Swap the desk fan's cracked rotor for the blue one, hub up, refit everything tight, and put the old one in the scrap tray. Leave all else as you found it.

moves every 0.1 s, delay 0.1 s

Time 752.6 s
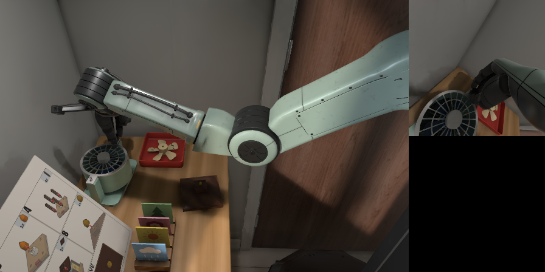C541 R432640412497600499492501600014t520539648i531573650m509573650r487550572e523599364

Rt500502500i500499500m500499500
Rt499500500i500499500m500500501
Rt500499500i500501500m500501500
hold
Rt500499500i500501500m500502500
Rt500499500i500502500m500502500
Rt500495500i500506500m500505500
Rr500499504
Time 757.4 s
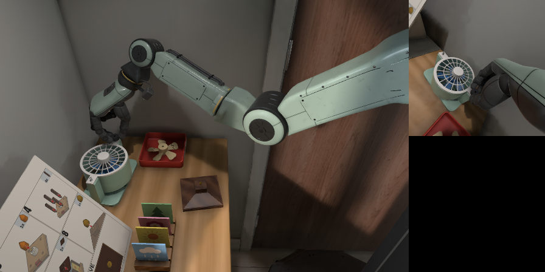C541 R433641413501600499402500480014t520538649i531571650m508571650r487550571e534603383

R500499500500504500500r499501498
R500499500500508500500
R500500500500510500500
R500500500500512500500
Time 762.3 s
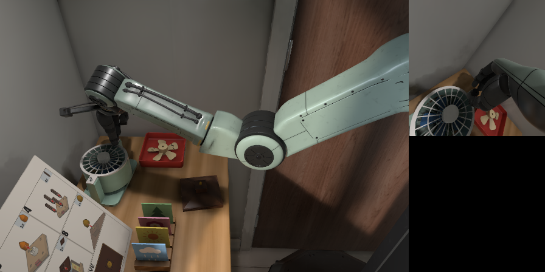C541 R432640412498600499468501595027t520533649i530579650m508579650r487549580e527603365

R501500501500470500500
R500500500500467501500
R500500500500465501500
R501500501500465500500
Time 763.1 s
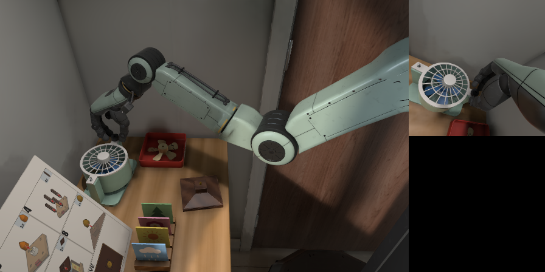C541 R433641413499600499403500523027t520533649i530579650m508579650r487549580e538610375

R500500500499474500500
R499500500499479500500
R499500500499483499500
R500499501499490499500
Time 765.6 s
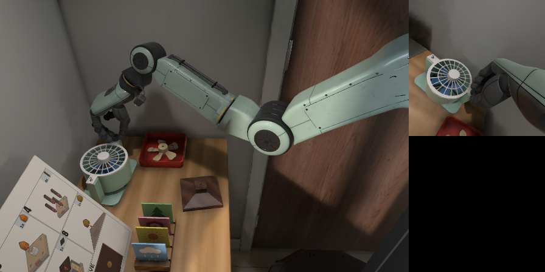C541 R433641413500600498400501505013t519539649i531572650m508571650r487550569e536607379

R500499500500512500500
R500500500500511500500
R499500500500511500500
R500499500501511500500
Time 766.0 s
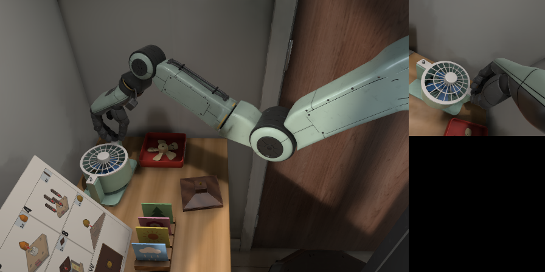C541 R433641413500600498403501523013t519539649i531572650m508571650r487551567e537609376

R500500500501510500500
R499500500500510500500
R500499500500509500500t503509498r500501500
R500499500500507500500
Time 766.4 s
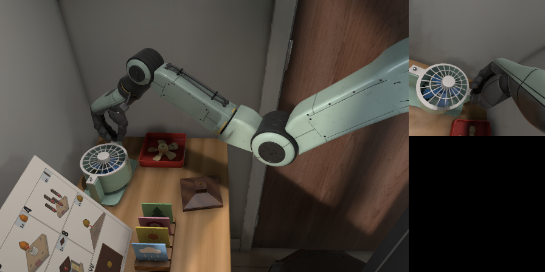C541 R433641413500600498408500539013t519539649i531571650m508571650r487551567e537610374

R499500500500506499500
R500500500500505499500
R500499500500503500500
hold
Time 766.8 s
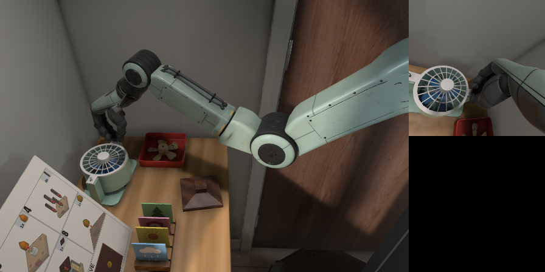C541 R433641413500600498412501547013t519539649i531572650m508571650r487552567e537610372

hold
R500500500500501500500
R500500500500504500500
R500500499500507500500
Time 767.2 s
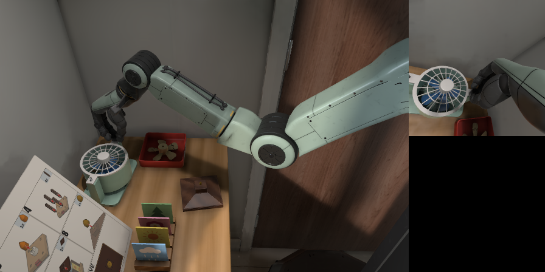C541 R433641413500600498413501549013t520539649i531572650m508571650r487552567e537610372

R499500499501509500500
R499500500501510500500
R500499500500510500500
R500499500500510500500
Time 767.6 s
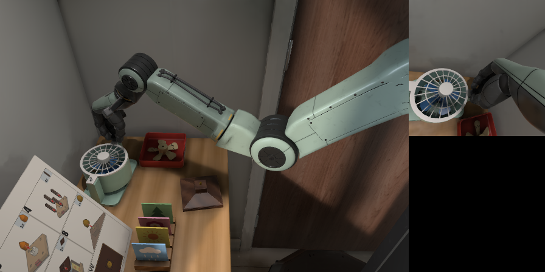C541 R433641412500600499420501560013t519539649i531571650m508571650r487552567e536610370

R499500500500510500500
R500500500500509500500
R500499500500508500500
R499500500500505500500t504509497
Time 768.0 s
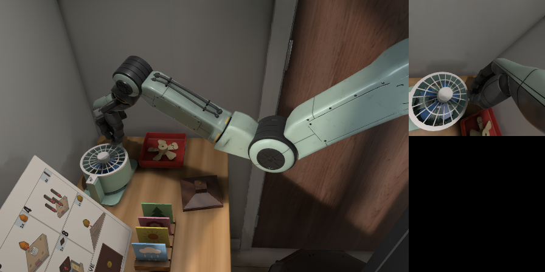C541 R433641412499600498429501571013t519539649i531572650m508571650r487552567e535610369

hold
hold
hold
R500499500500501500500
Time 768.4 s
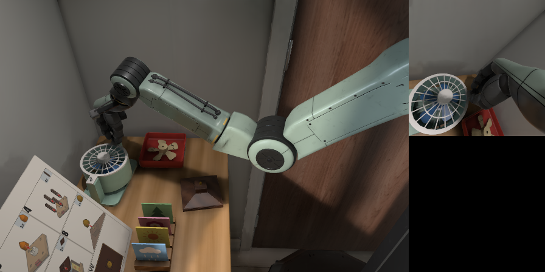C541 R433641412499600498433501574013t520539649i531571650m508571650r487552567e534609368

R500499500500503500500
R500499499500505500500
R500499499500507500500
R499500500500509500500
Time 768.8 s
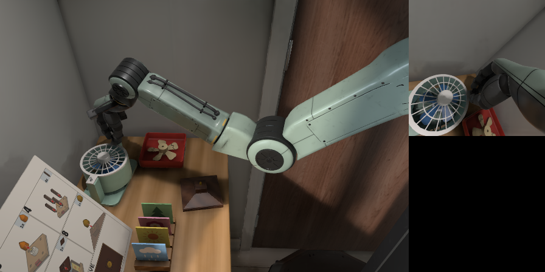C541 R433641412499600498436501577013t520539648i531572650m508571650r487552567e534609368

R499499500500511500500
R500499500500511499500
R500499500500510499500
R500499500500510500500
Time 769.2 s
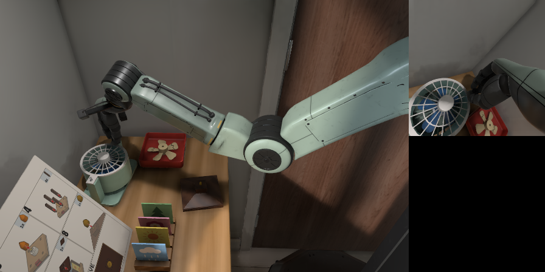C541 R433641412499600498449501586013t521539648i531572650m508571649r487552567e531607367

R500499500501508500500
R500499500501506500500
R500499500500504500500
hold
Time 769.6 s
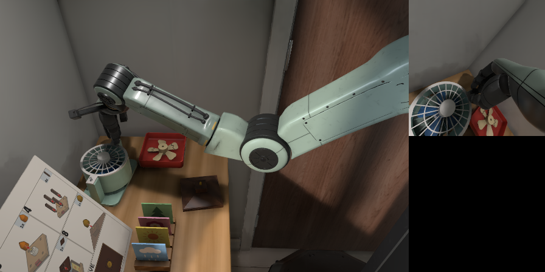C541 R433641412499600499460500591013t521539648i531572650m508571649r487552567e529606365

hold
hold
R500499500500502500500
R500499500500505500500t501509498i499494498m500498499
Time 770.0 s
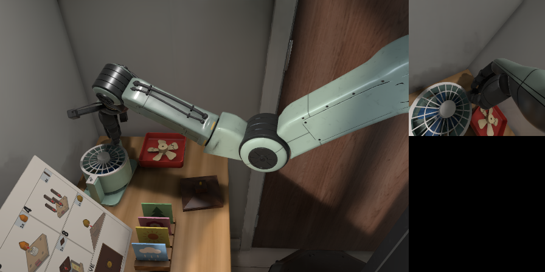C541 R433641412499600499461501592013t521539648i531572650m508571649r487552567e529605365

R500499500500508500500
R500500500500510500500
R500500500500510500500
R500499500500510500500
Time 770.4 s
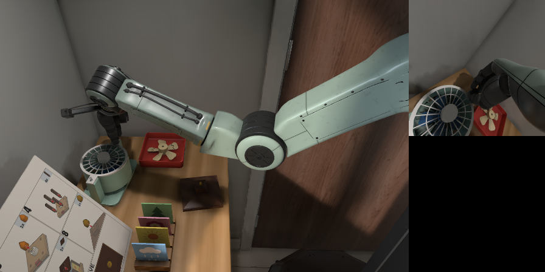C541 R432641412498600499473501596013t520539649i531571650m508571649r487552567e527603365

R500499500500511500500
R500499500500510500500
R500499500500508500500
R500499500500506500500
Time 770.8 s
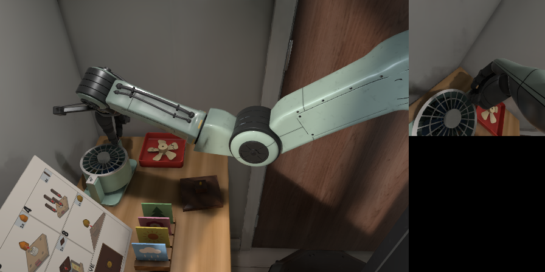C541 R432641412498600499488501599013t519539649i531571650m508571649r487552567e523600364

R500499500500504499500
Rt504509498
R500499500500500500500
hold
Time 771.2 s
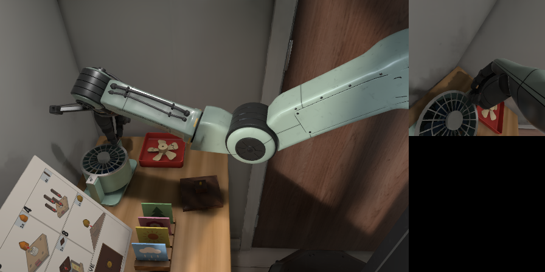C541 R432641412499600499493501600013t520539649i531571650m508571649r487552567e522598364

Rt502507498i499496499m500498499
Rt500502500i500499500m500499500
Rt499500500i500501500m500501500
Rt500499500
R500500500i500501500m500501500
Rt501499500i500501500m500501500
Rt501497500i500503500m500504500
Rt500494500i500506500m500507500r500499503
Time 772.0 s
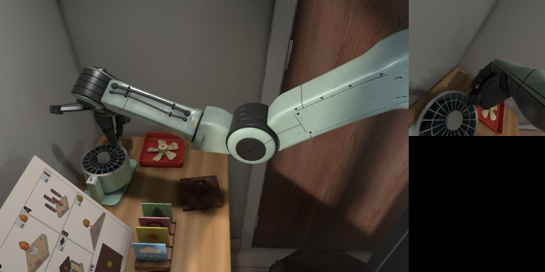C541 R432640412499600499493501600017t520537649i532573650m508573650r487552567e522598364

Rt500496500i499505500r500499506
Rm500503500r500499506
Rr500499507
Rt500501500r500499506
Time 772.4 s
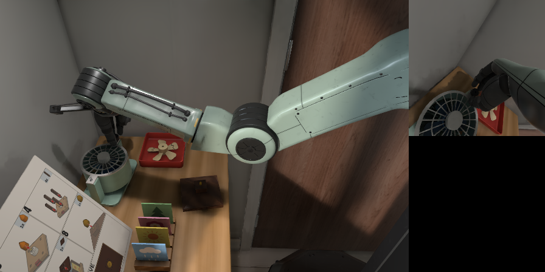C541 R432640412499600499493501600027t520532649i531579650m508579650r487550573e522598364

Rr500498505
hold
hold
R500500500500493500500
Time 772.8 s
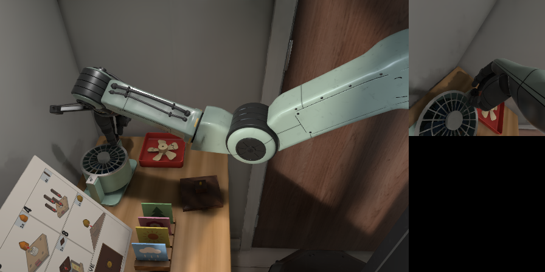C541 R432640412499600499493501600026t520533649i531579650m508579650r487548579e522598364

R500500500500485500500
R501500500500479500500
R501500500500475500500
R501500500500472501500
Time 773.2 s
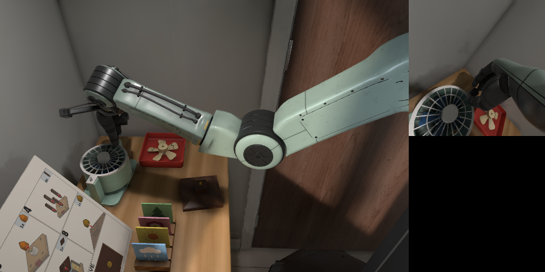C541 R432641412499600499468501595026t520533649i531579650m508579650r487548579e526603365

R500500500500470501500
R500501500500467501500
R500501501499465501500
R500501501499465500500
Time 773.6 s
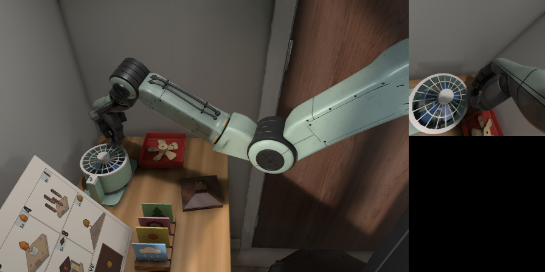C541 R433641412499600499427500569026t520534649i531579650m508579650r487548579e534609368

R500501501500465500500
R500500500499466501500
R500500500499468501500
R500500501499471501500
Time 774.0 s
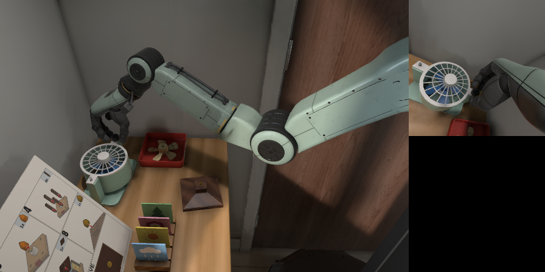C541 R433641412500600499403500523026t520534649i531579650m508579650r487548579e537610375

R500500501499474500500
R500500500499478500500
R500500499499483500500
R500500498499490500500
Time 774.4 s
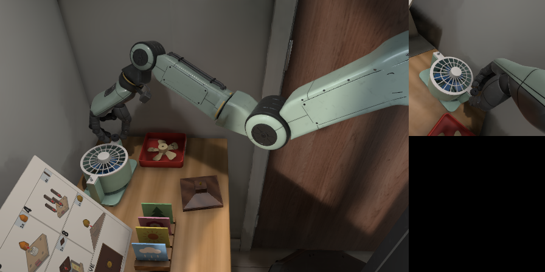C541 R433641414500600499401500486027t520533649i530580650m508579650r487548579e535605382

R501500497i501499499
hold
hold
R501500496t500502500m500499500
